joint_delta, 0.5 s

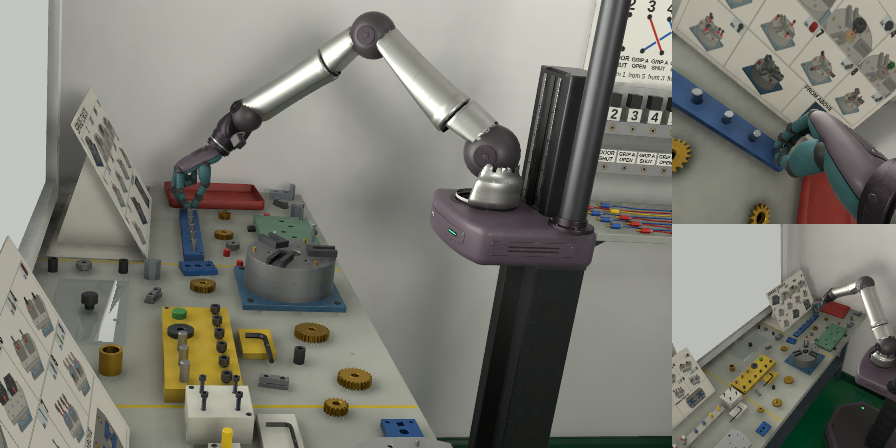R joints 38 56 4 72 42 27 -71, 632 -318 41, 0 0 -100, 100 0 0, 3, tips 15 38 124, 24 56 125, 6 57 125, -10 40 57, -21 40 52. Torso joints 705. Base. Camera 830 1627 631, -26 -92 -30, -97 23 11

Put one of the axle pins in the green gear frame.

R492474486501489523525497t502513496i499493497m499493497r500503499l500501499
